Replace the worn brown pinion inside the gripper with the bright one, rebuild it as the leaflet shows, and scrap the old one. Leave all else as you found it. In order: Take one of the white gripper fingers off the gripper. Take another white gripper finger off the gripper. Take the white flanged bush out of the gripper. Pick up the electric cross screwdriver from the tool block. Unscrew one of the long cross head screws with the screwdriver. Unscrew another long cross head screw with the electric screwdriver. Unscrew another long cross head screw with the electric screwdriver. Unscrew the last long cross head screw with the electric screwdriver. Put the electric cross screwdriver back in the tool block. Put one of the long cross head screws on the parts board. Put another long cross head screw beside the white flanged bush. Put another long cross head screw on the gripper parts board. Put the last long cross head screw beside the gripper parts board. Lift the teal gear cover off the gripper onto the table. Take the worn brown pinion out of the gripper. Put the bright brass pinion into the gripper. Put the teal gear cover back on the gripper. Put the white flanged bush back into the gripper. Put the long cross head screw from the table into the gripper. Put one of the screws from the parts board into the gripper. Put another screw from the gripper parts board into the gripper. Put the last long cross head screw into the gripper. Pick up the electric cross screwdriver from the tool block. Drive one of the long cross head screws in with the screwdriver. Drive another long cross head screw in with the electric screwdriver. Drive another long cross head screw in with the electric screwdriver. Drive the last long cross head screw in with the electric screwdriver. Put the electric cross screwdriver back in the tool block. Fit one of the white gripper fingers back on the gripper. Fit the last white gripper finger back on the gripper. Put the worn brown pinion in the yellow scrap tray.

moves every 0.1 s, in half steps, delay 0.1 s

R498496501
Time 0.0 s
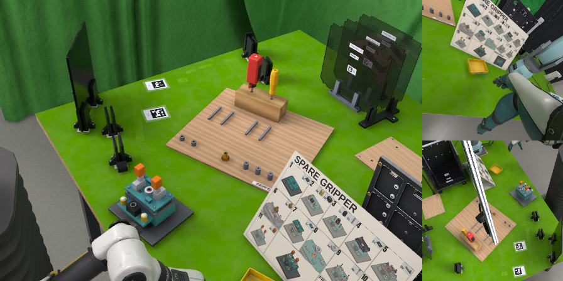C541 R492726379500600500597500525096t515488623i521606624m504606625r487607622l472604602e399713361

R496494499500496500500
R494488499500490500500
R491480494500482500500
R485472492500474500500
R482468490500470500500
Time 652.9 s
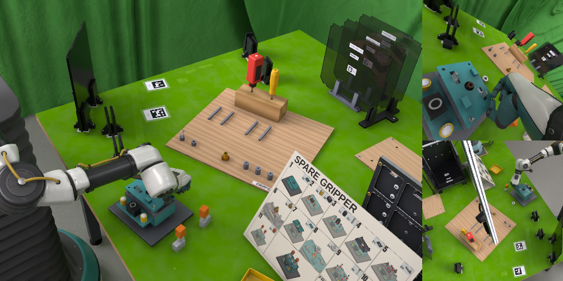C541 R478749475502600507526493596000t517535606i519555607m507543567r490541560l479540554e403679417

Rt501507497i501493497m500501498r500501498l500501499
Rt501507496i501493496m500501498l500501498
Rt501507497i501492496m500500497r500501498
Rt501507497m500500498r499501498l500500498
R497496501
hold
R497494501
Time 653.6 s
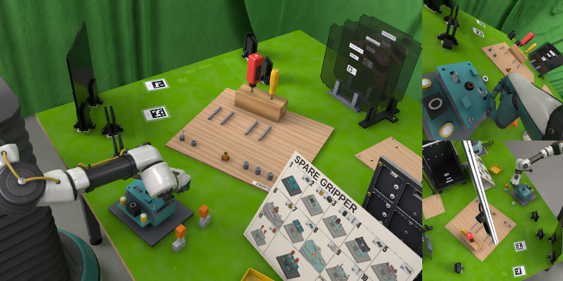C541 R478749475502600506526493596000t518536605i519554607m507545563r490543557l478541551e403679417

R498494499
R499492502
R499492502
R499490502
hold
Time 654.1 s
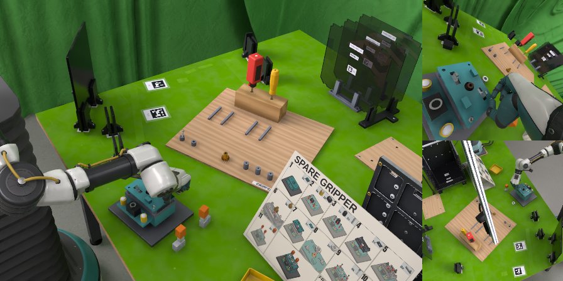C541 R478748475502600506526493596000t518537606i519554608m507545563r490543557l478541551e403679417

R499490502
Rt501503498i501496497
Rt501502499m500500502r500499501l501500502
R499490502m500500503r500499502
Rm500499503r500499503l501499503
R499490502
hold
Rt500503498m500500501
R499488502t500504498i501495497
R500486500
R500484500t500505498m500501499r500500499l500500499
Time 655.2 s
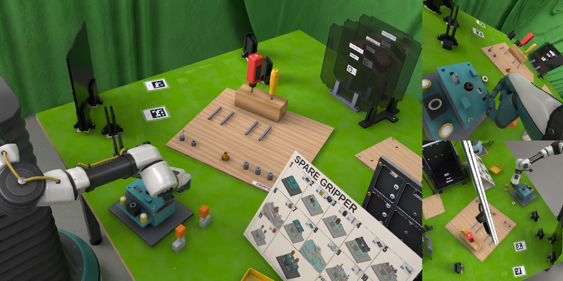C541 R478748475502600506526493596000t518536607i519554609m507544567r490542560l479540554e403678417

R500482500i501494496m500501498l500501499
R500480500r500501498l500501498
Ri501493495
R501480503t500505496i501494495
hold
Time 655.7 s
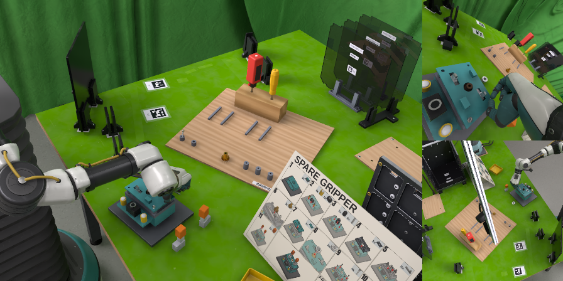C541 R478747475502600507526493596000t519536609i519553609m507545565r490542558l478541553e403677416

Rt500506496i501497498l500500501
hold
R499498502500500500500r500500501
Rl501500500
hold
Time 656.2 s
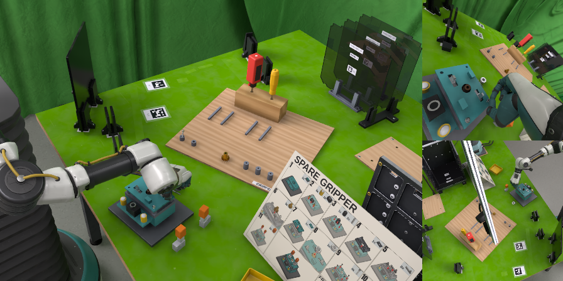C541 R478745475503600507526493596000t518538606i520550606m507545565r490542558l478541553e404676416

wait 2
Rm500500501
Rt500501499i500501500m500499503r500499501l501500501
R498500499t500496500i499508501m499499505r500500503l500500502
R498502499t500493502i499511501m499499507r500498506l501497504
R497504501t500494501i498510501m500500506l501498504
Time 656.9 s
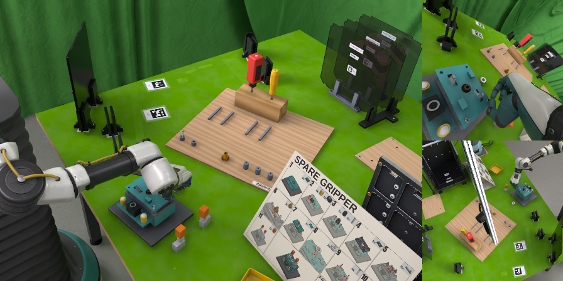C541 R478745475503600507526493596000t518537606i520554607m506543569r490542561l479541554e404676416

R496504503m500500503l500499503
R495504502m500500501r500500502l500500502
R497502501
R498502504l500500501
R498504504l500500501
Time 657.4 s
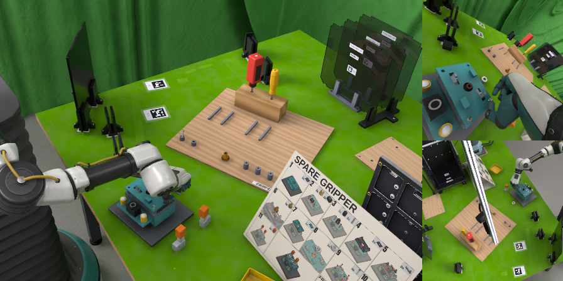C541 R478747475503600507526493596006t518532607i518562608m506543574r490540566l479539559e403678416

R497504501
R500504500
R500502500
R499502502
R497500501
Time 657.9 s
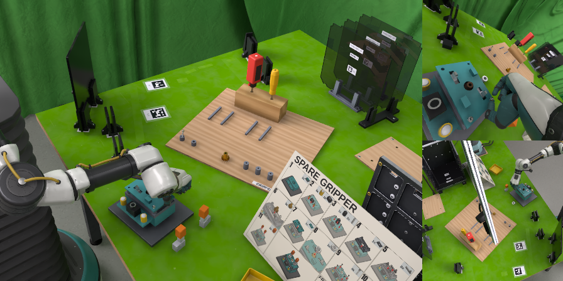C541 R478749475503600507526493596006t518532607i518562608m506543574r490540566l479539560e403679417

R499496502
R499496502
Rt499499500
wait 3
Rt500502500i500498500
R497498501t501505500i501495500
R496500503
Rt500503500i500495500
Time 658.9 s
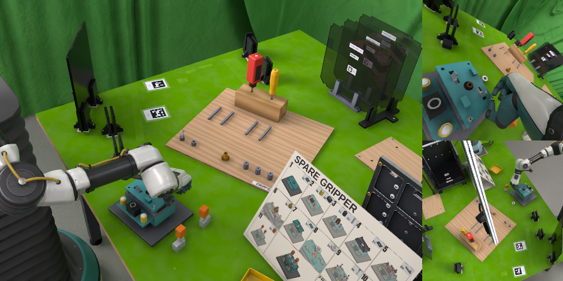C541 R478749475503600507526493596004t517533606i518560608m506543574r490540566l479539560e403679417

Rt500497500i500495500
Ri500495500
Rt500499500i500499499
R497498501t501503499i501498498m500500499r500500499l500500499
Rt501506498i501496497m500500497r500500497l500500497
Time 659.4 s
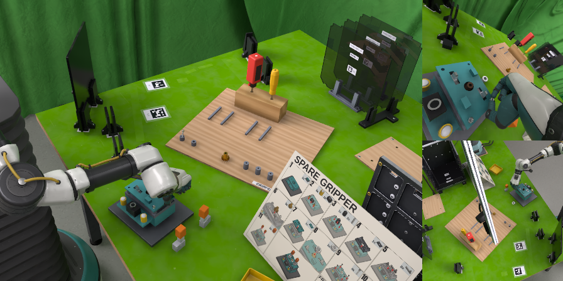C541 R478749475503600507526493596001t517533606i519555608m506543574r490540566l479539560e403680418

Rt501506497i501494496l501500497
Rt501506498i501493497m500500497r500500497
Ri501495498m500500497r500500497l501501497
Ri501495498m500500497
Rt501506498m500500497r500500497l500500498
R497496501500498500500i501494497m500500497r500501497l500500498
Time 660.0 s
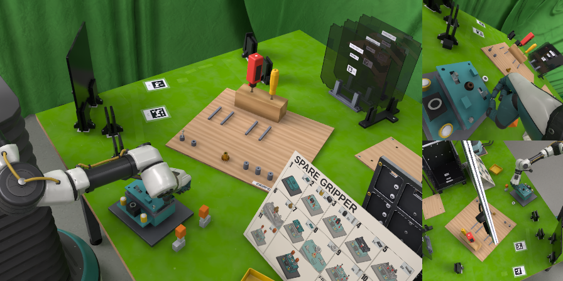C541 R478749475503600507526493596000t518536606i519554607m506543568r490540561l480540555e403680417

R499496502500488500500m500500497l500500498
R500496500500478500500m500500497r500501497l500501498
R499496502500472500500
R499496502498468499500
R499496502498466499500m500501499r500501499l500501499
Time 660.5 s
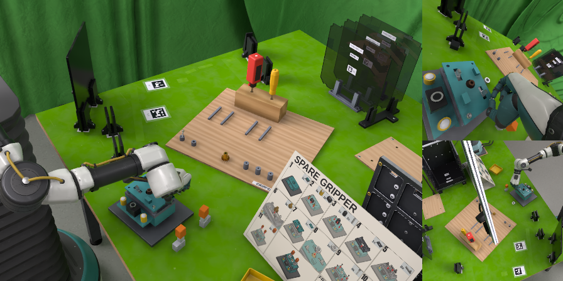C541 R478749475502600507513493599000t518536606i519554607m506543564r490541557l479540552e405681421

R499496502500466500500
R498496504500466500500
R496496503500464500500
R496498503500466500500
R496498503500466500500
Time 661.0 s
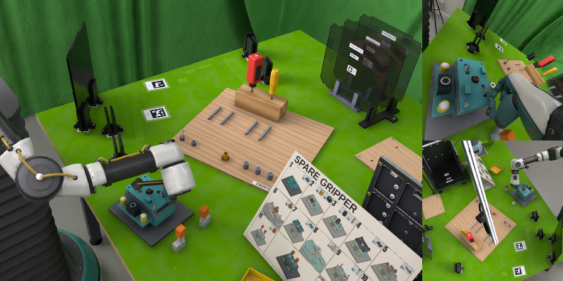C541 R478748475500600507483493598000t518537605i519554608m506544563r490542556l479541551e410685430

R496498503500468500500
R497498501499472502500
R497496501497478501500
R497496501498484499500
hold
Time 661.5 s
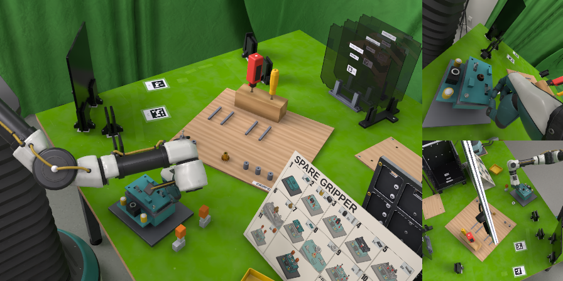C541 R478748475498600507458493591000t518537605i519554608m506544563r490542556l479541551e415686440

R497496501500498500500
hold
hold
hold
R497494501t500504498i501495497m500501499r499501499l500501500
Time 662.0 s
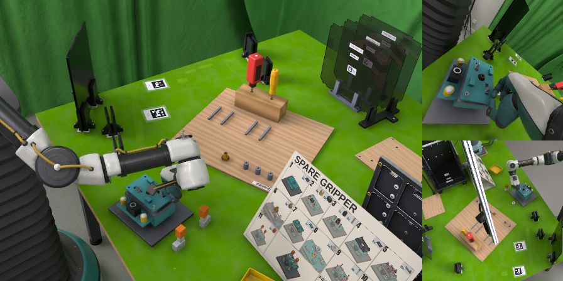C541 R478748475498600507455493589000t518537605i519554608m506544563r490542556l479541551e416686442

R497490501
Rt500502499i500497498m500501500r500501500
R497490501m500499502r500500501l500499501
Rr500499502l501499502
Ri501496498m500499502
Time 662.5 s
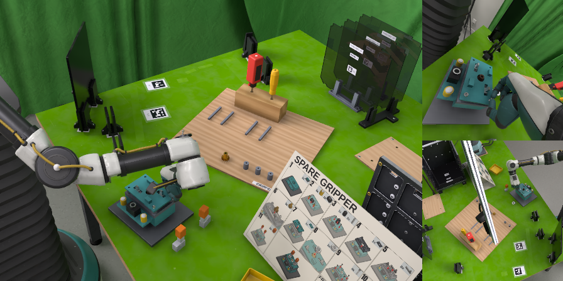C541 R478747475498600507455493589000t518536606i519554608m506545563r490543556l478542551e416686441

hold
hold
R499492502
R499488502
R497484501i500497499
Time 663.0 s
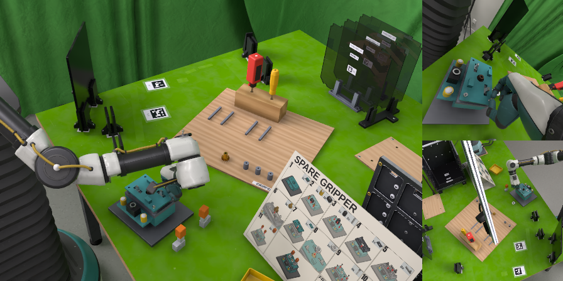C541 R478747475498600507455493589000t518536606i519554608m506544565r490542558l479541553e416686441

R496482500
R497482501
R497482501
R496482503
R496482503m500500501
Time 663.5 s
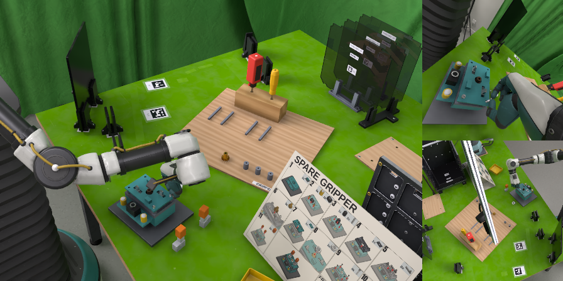C541 R478743475498600507455493589000t517536606i519554608m506544565r490542558l479541553e416685439

R497482501
R496480500
R497480501
R499480502
R499484502
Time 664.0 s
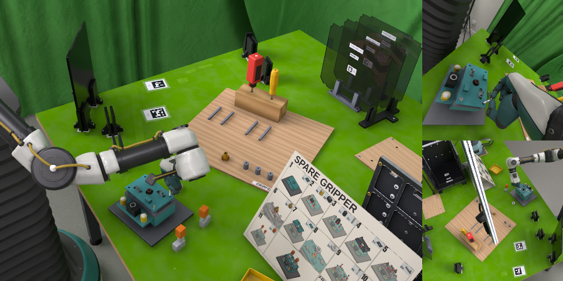C541 R478740475498600506455493589000t517536606i519554608m506544565r490542558l479541553e416683437

R498488499
hold
hold
hold
R500494513500506500500
